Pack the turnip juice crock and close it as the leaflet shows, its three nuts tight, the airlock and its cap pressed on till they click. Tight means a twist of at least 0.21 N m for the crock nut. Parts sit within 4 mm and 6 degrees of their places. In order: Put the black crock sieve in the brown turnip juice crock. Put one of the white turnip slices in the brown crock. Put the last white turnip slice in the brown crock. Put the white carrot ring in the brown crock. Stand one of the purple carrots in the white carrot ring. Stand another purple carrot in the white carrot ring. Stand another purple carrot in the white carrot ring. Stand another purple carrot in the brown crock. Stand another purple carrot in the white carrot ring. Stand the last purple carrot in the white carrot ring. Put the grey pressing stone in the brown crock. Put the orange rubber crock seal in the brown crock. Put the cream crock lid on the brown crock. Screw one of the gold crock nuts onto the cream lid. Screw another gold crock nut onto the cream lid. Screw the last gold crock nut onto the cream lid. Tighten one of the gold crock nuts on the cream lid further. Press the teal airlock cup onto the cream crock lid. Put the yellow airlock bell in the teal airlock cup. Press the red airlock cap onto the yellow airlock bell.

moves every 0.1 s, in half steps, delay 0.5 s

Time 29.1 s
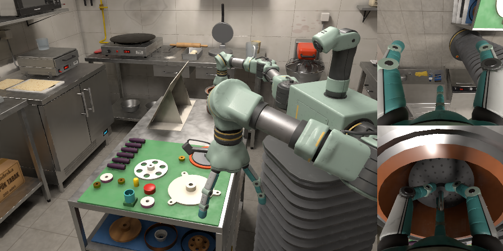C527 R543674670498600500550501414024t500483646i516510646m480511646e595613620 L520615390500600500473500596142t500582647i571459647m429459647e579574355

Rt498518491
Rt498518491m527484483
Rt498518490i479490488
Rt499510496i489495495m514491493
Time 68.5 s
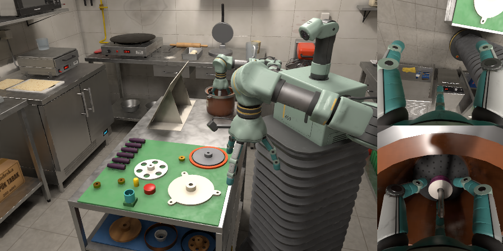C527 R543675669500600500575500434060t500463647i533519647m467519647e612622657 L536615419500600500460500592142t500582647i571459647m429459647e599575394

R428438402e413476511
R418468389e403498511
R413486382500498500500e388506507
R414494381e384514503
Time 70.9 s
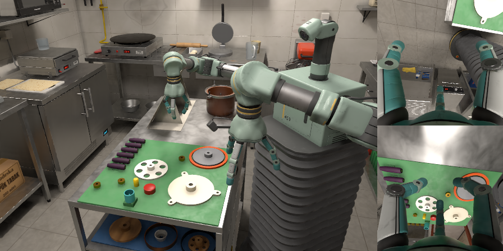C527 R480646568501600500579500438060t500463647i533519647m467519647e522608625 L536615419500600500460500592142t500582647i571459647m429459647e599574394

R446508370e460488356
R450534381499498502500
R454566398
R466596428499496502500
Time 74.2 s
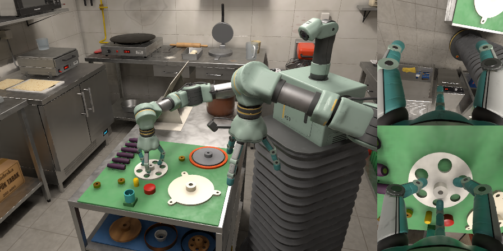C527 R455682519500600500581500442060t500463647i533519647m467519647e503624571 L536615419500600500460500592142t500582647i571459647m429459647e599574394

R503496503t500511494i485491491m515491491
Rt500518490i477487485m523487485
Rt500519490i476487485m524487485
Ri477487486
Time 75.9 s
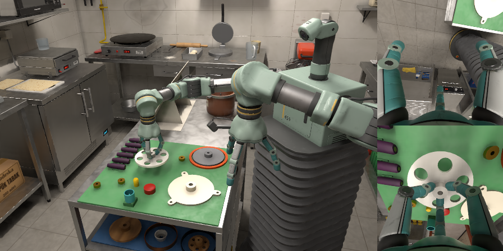C527 R457667523500600500582500443025t500481646i518510646m482511646e502616578 L536615419500600500460500592142t500582647i571459647m429459647e599574394

R574458615
R574464615500494497500i478486486m523486486
R573472617
R573476617500494497500
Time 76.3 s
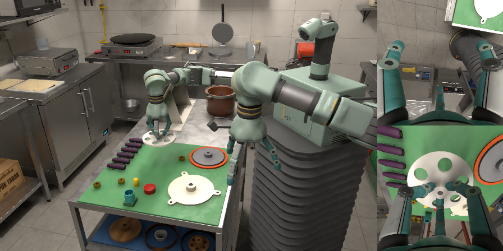C527 R466653538499600500584501445025t500481646i518510646m482511646e506608595 L536615419500600500460500592142t500582647i571459647m429459647e599574394

R573478617500494500500
R574480618
R575484616500494500500
R575486616
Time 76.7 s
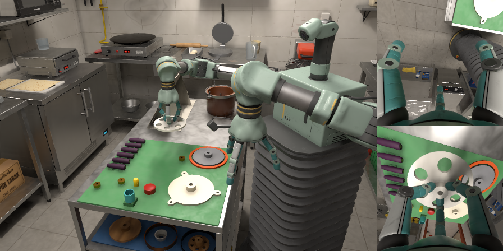C527 R477646557499600500585501447025t500481646i518510646m482511646e514605614 L536615419500600500460500592142t500582647i571459647m429459647e599574394

R575488613501494498500
R573488617
R571488618501494498500
R571488618m522485486
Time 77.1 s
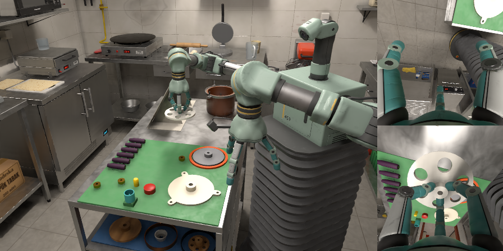C527 R488643576499600500587500450025t500481646i518510646m482511646e527605631 L536615419500600500460500592142t500582647i571459647m429459647e599574394

R571488615500494500500
R568490610e605506539 Le496502502
R561492602501496498500e601490531
R549490579503496500500e585480523
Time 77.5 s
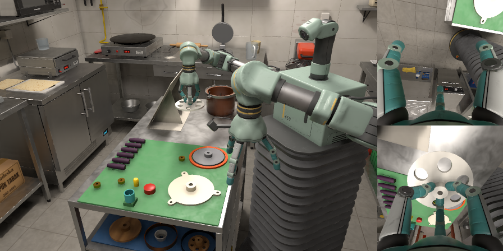C527 R500641596500600500588500453025t500481646i518510646m482511646e544607645 L536615419500600500460500592142t500582647i571459647m429459647e599574394

R537490556e561476514
R521492531e533484507
Re512490502
hold
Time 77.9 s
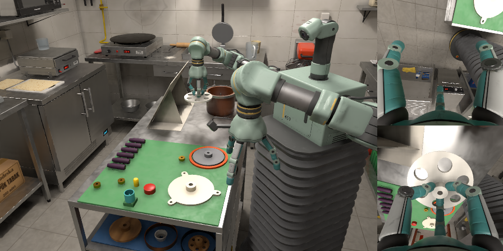C527 R510640615500600499589500455025t500481646i517510646m482510646e562610654 L536615419500600500460500592142t500582647i571459647m429459647e599574394

Ri479485486
hold
hold
hold
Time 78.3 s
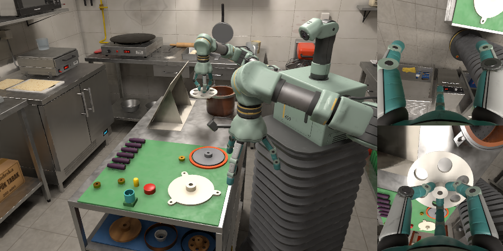C527 R517639627500600500590500457025t500481646i517510646m482510646e574607657 L536615419500600500460500592142t500582647i571459647m429459647e599575394

hold
R503496497
hold
R504496495
hold
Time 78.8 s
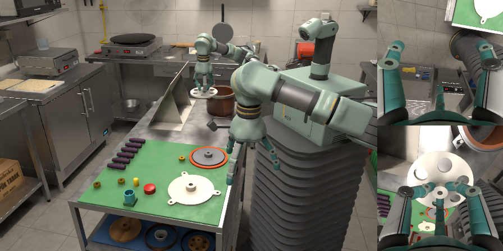C527 R517639627500600500590500457025t500481646i518510646m482510646e575606658 L536615419500600500460500592142t500582647i571459647m429459647e599575394

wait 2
B499499499
B494493493
B485481482
B475469470
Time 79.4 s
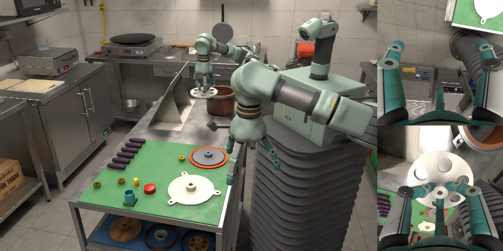C527 R517639627500600500590500457025t500481646i518510646m482510646e575607658 L536615419500600500460500592142t500582647i571459647m429459647e599575394

R506502518 B468461462
B467460461
B470464465
Rm521484486 B479474475
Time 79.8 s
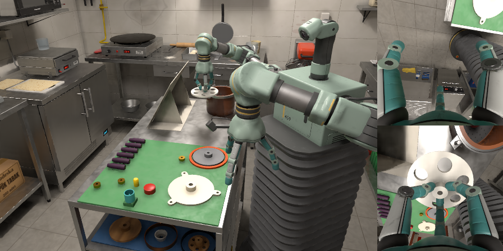C527 R519638629500600501590500456025t500481646i518510646m482510646e576607659 L535616421500600501461499592142t500582647i571459647m429459647e598574395

B490487487
hold
Ri480485487m522485486
hold
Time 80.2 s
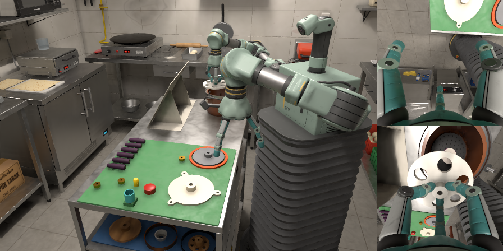C527 R537639662500600500584500446025t500481646i518510646m482510646e596607681 L531614453500600499471500596142t500582647i571459647m429459647e592574416

hold
hold
hold
hold
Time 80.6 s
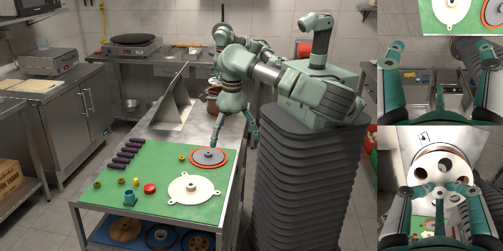C527 R543638668500600500583500444025t500481646i517510645m481510646e604606691 L530615460500600500474500597142t500582647i571459647m429459647e589575426

hold
hold
hold
hold
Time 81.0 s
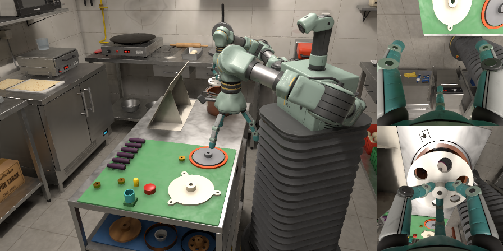C527 R543639669500600500583500444025t500480646i518510645m481510646e605607690 L530615461500600500474500597142t500582647i571459647m429459647e589574426

hold
R509516502500498503500
R510536500499496504500e523508501 L503498497
R510554498
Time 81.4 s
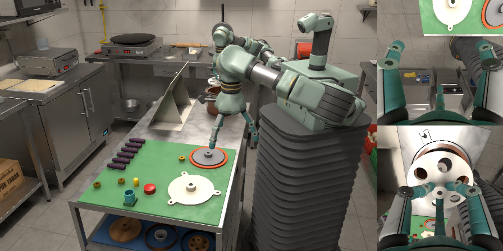C527 R542639668500600500583500444025t500480646i518510645m481510646e604606690 L530615460500600500474500597142t500582647i571459647m429459647e589575426

R507562498
R507566498
R506568499
R503572500t500519490i481484487
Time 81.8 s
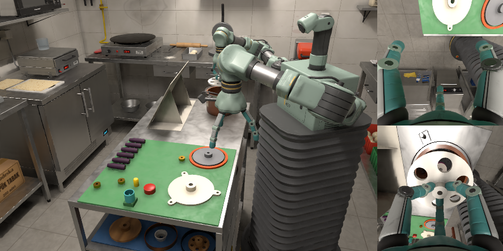C527 R543640669500600500583500444025t500480646i518510645m481510646e605607690 L530615461500600500474500597142t500582647i571459647m429459647e589574426

R503576500
R503578500e507526498
R503574500
R502562501
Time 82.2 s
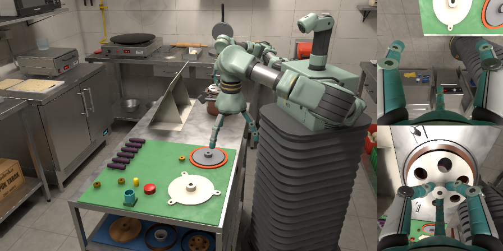C527 R544651669498600500584501445025t500480646i518510645m481510646e609609691 L530615460500600500474500597142t500582647i571459647m429459647e589575426

R503544503
hold
R503508500
hold
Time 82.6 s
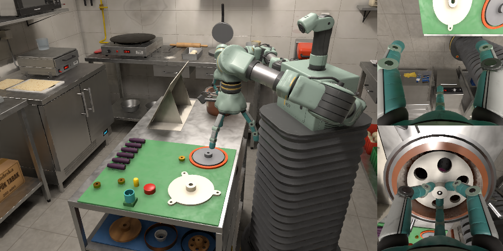C527 R544664669499600500584501445025t500480646i518509645m482510646e611612691 L530615460500600500474500597142t500582647i571459647m429459647e589574426

hold
hold
Rt500510496i490492495m511492495
R503496503t500499500i499500500m501500500
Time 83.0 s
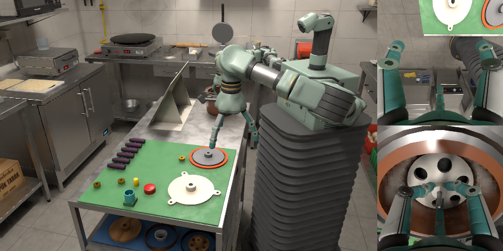C527 R544671669498600499584501445025t500480646i518509645m481510646e612615691 L530615460500600500474500597142t500582647i571459647m429459647e589574426

Rt500499500i501501500m499501500
Rt500498500i502501500m498501500
R503496500t500497500i503501500m498501500
Rt500492500i507504500m493504500
Rt500491501i508505501m491505500
Rt500493500m493504500
Rt500496500i504503501m497502500
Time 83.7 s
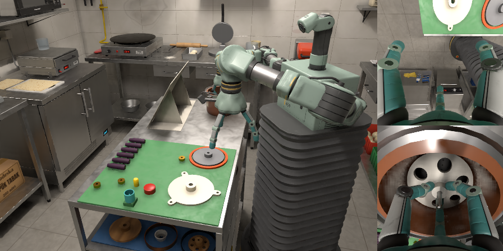C527 R544671669498600500584501445028t500478646i519510646m480511646e612615691 L530615460500600500474500597142t500582647i571459647m429459647e589574426

hold
hold
R503496500
R503482500
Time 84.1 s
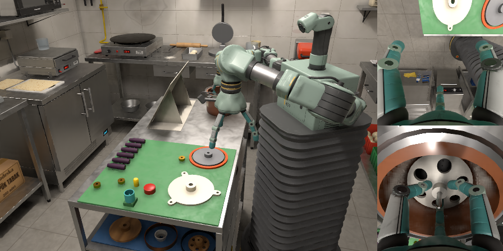C527 R544671669498600500584501445041t500471646i524513646m474514646e612615691 L530615461500600500474500597142t500582647i571459647m429459647e589574426

R504458498
R502426491500498503500t500504500i495497500m504498500
R500394482e477480502
R491380461500494503500t500504500i495497500m504498500e456478503
R478380438500490503500t500504500m504498500e430476500 Le499500502
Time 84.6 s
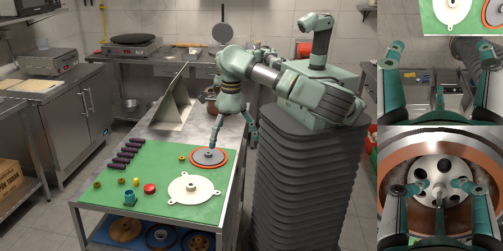C527 R544671669498600500584501445050t500468646i528516647m471516646e612615691 L530615461500600500474500597142t500582647i571459647m429459647e589574426

R466402412502484504500t500503499i495498498m504498499e407480496
R454434392501480506500t500509497i488493495m511494496
R447462379502474507500t500501500i497499499m502499499
R442482372502470510500t500504499i495497498m506497498
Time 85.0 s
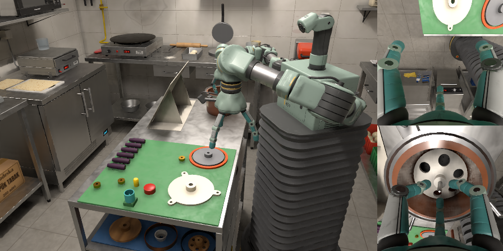C527 R544659668497600500584502446042t500471646i524514647m474515646e612612691 L530615461500600500474500597142t500582647i571459647m429459647e589574426

R436490370504466511500t500496502i507504503m496502503
R432494369504462514500m496502502
R428494371506458515500
R425494371507454516500
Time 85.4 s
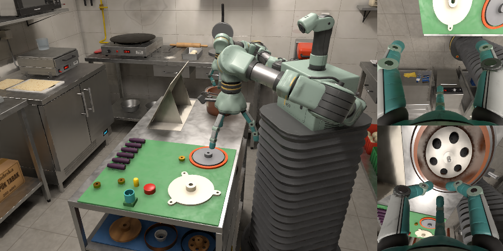C527 R538644654494600500588505453026t500478645i516509644m481511644e599609690 L530615460500600500474500597142t500582647i571459647m429459647e589574426

R422496374509450518500e371486427
R417496380510446519500e380486422
R412496389515442520500
R410496398516438521500
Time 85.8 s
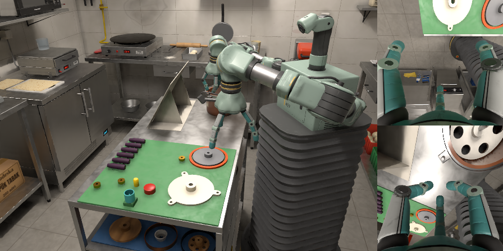C527 R527643633488599501595512472033t500475646i521512646m479512646e578608685 L530615461500600500474500597142t500582647i571459647m429459647e589574426

R406496407521436522500
R405498414522434523500
R402498424525434523500
R401498432527434524500
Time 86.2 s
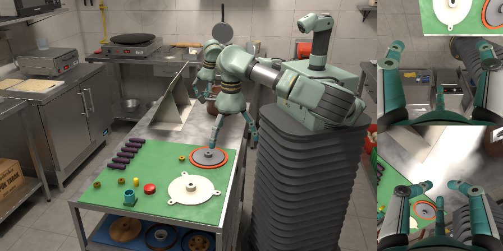C527 R513643612478598501598522501035t500474647i522513647m478513646e556606674 L530615460500600500474500597142t500582647i571459647m429459647e589574426

R400498442529434524500
R401500450532436524500
R402504456535438524500
R404508460538438523500
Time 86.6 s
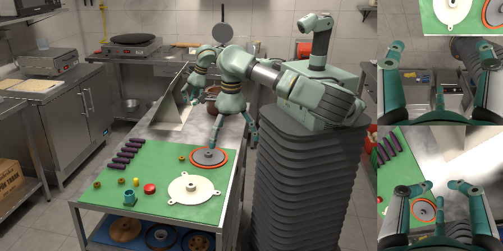C527 R497642597466594502587530538036t500474647i522513647m478513646e542604661 L530615460500600500474500597142t500582647i571459647m429459647e589574426

R410516462539440522500
R414522463541440523500
R420532465542442521500
R427540469545444521500
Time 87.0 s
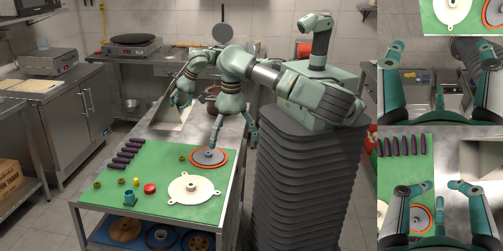C527 R480643586454588503563531572036t500474647i522513647m478513646e534602651 L530615460500600500474500597142t500582647i571459647m429459647e589574426

R435550475548446521500
R442558479549446522500
R453566482549448522500
R463572485552450522500e486528470
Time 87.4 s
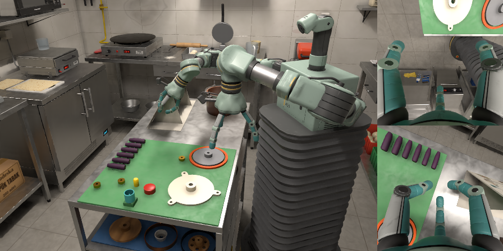C527 R464645580442581504531518594036t500474647i522513647m478513646e529602642 L530615460500600500474500597142t500582647i571459647m429459647e589574426

R476576488549456519500e485502465
R486580491543464517500e484464453
R494574495531474513500e483446442
R497562500518484507500e484454443
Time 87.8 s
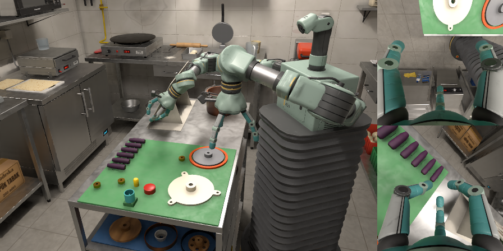C527 R453654575431572504499493600036t500474647i522513647m478513646e526605636 L530615460500600500474500597142t500582647i571459647m429459647e589574426

R500544503e489474457
R502524504e493492476
hold
hold
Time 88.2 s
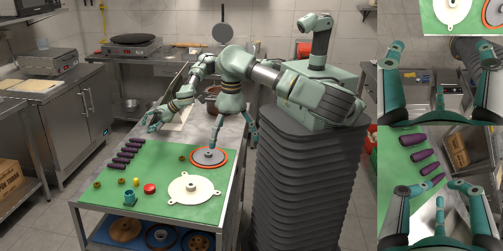C527 R448667573422563505478466591036t500474647i522513647m478513646e523606631 L530615460500600500474500597142t500582647i571459647m429459647e589574426

hold
hold
R493510502
R482524506
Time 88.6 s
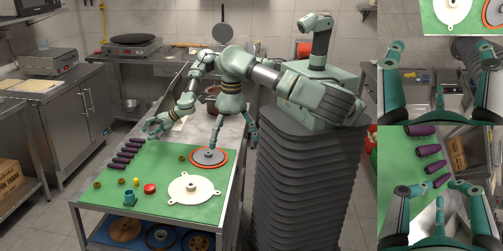C527 R448674573421561504474461588036t500474647i522513647m478513646e522600624 L530615460500600500474500597142t500582647i571459647m429459647e589574426

R472536508
R468538510
R468532510
R471522510
R477512509
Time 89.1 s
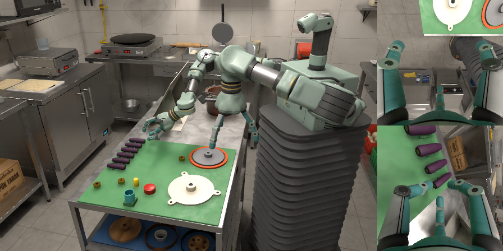C527 R448675573421561504474461588036t500474647i522513647m478513646e522600624 L530615460500600500474500597142t500582647i571459647m429459647e589574426

R479504506
hold
hold
hold
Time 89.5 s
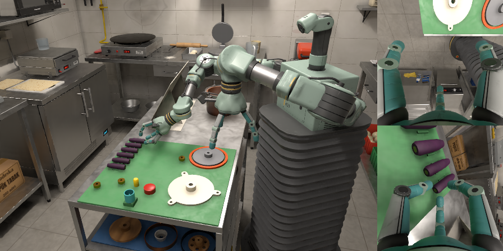C527 R442681574421561504474461588036t500474647i522513647m478513646e521606622 L530615460500600500474500597142t500582647i571459647m429459647e589574426

R502496501t500504500i496498500m503498500
Rt500505500i495497500m504498500
R502498501t500505500m504498500
Rt500505500i495497500m504498500
